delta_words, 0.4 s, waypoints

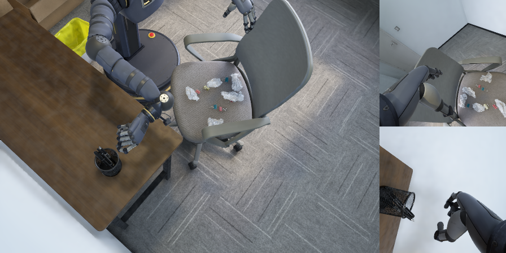R -194 982 363, -93 33 -15, 8 -21 -98, 24, tips 17 20 107, 16 74 107, 6 44 73, -10 40 63, -22 40 57. L 260 922 874, 0 100 0, -78 0 63, 96, tips 15 12 123, 21 -106 124, 4 -106 125, -13 -107 122, -28 -104 102. Camera 1927, 7 92 40, 100 -7 0

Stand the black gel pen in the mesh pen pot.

R right 39 up 35 away 4 tipaway 0t500500501i500500500m500500500r500500502l500500502 L right 0
